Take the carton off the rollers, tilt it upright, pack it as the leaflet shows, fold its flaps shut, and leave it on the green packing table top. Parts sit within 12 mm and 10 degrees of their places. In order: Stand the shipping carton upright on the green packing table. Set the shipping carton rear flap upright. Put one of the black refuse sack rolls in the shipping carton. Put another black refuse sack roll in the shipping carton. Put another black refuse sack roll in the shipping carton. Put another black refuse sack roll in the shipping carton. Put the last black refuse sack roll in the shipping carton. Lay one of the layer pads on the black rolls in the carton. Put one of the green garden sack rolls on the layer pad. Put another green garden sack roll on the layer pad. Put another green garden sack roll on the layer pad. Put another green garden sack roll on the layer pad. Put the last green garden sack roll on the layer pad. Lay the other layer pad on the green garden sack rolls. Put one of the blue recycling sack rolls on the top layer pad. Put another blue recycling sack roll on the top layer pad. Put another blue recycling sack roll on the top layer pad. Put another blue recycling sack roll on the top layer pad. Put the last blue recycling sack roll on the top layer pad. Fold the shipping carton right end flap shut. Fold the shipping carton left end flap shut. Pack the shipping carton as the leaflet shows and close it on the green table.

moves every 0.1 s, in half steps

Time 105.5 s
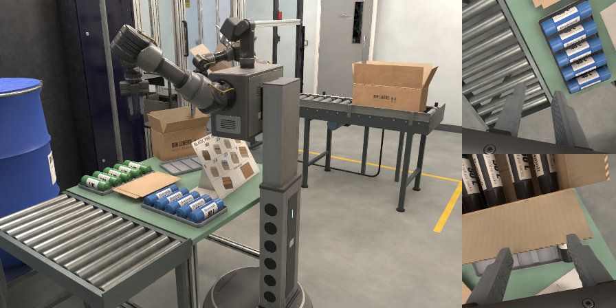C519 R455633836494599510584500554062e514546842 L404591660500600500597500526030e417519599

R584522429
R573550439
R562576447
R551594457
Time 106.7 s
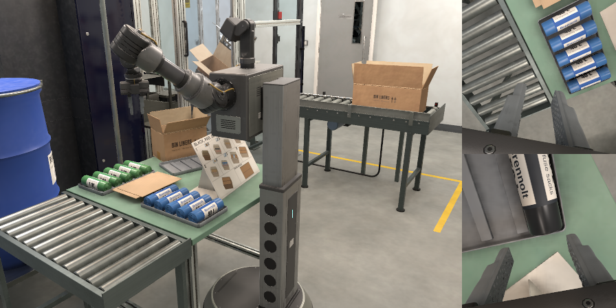C519 R483680812495599509584500554062e517577848 L404591660500600500597500526030e418519599

hold
hold
hold
hold
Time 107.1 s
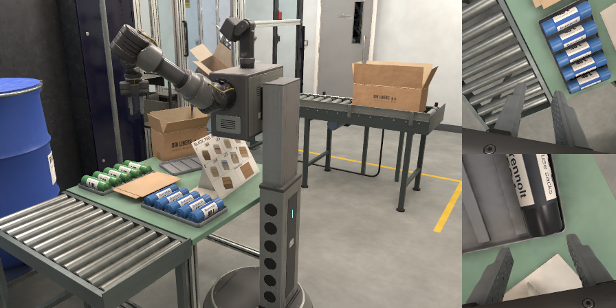C519 R484680812495599509585500553062e517579848 L404591660500600500597500526030e417519599

hold
R487518523
R477536544e508512502
R472548560
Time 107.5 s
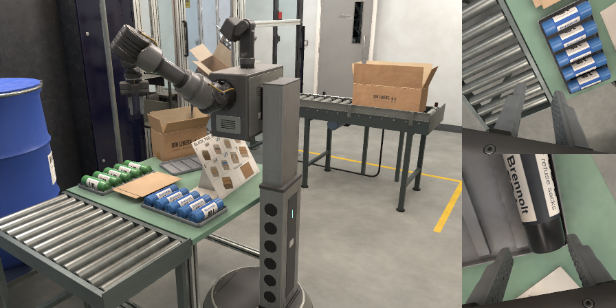C519 R481684816495599509585500553062e518580848 L404591660500600500597500526030e418519599

R472550560
R476550551500502500500
R481546535
R488536516
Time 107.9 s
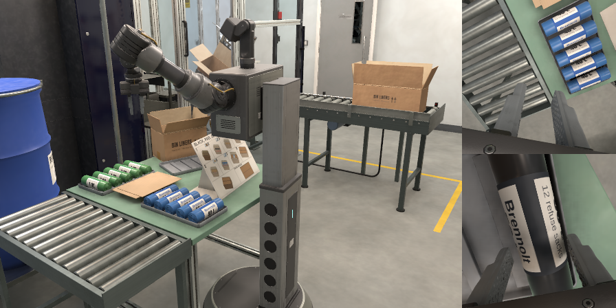C519 R476695827495600508585500552062e518585848 L404591660500600500597500526030e418519599

R496528505
hold
R501506498
hold
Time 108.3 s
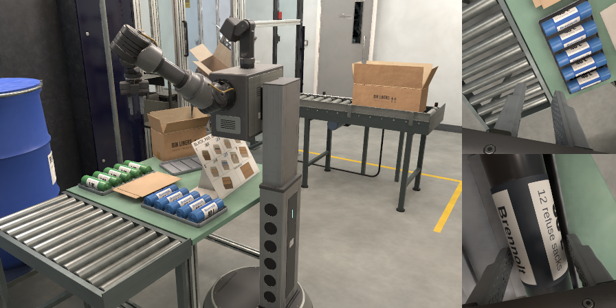C519 R476698827495599509585500552062e518588847 L404591660500600500597500526030e418519599

R500500500502500501460
R500498500502500501460
R500498500500500500460
R500500500500500500490
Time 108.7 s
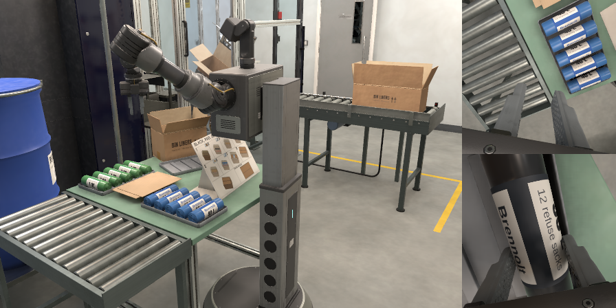C519 R476698827495599509585500553054e518588847 L404591660500600500597500526030e418519599

R500500500500500500490
R500500500500500500490
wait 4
R500482500
R502466496
R510452483
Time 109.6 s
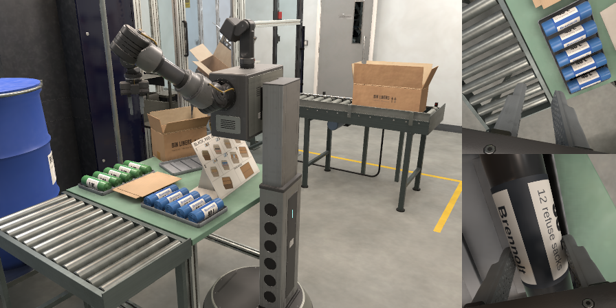C519 R476695827494599509585500553054e518586847 L404591660500600500597500526030e418519599

R523448464
R532444451e504464506
R535442444
R532428451
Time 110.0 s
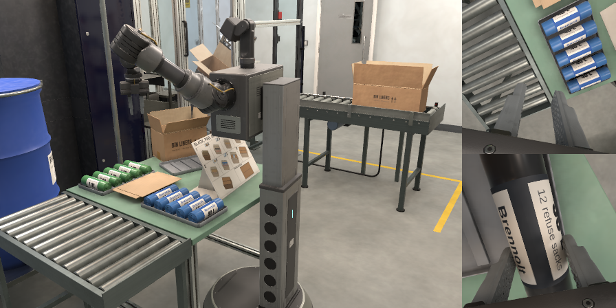C519 R481683818494599509585500552054e519580848 L404591660500600500597500526030e417519599

R524412463
R511398481
R505392494e510416498
R500386500
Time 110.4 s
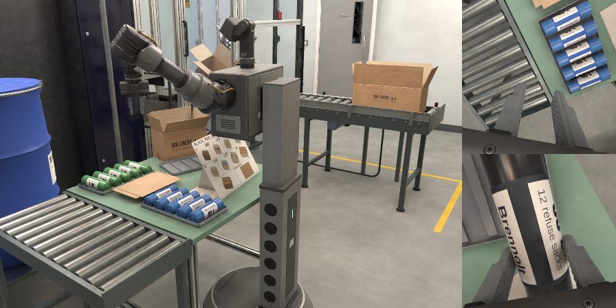C519 R484664813494599509585500553054e521566849 L404591660500600500597500526030e418519599

R500388500
R497388501e526416492
R494390504e525404483
R473398516e520410481
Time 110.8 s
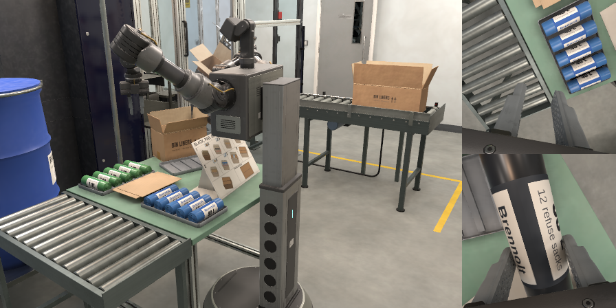C519 R484642813494599509585500552054e526549847 L404591660500600500597500526030e418519599

R449414529e507436481
R424442544e485464484
R411468553500498500500e468486487
R404486559e454496485
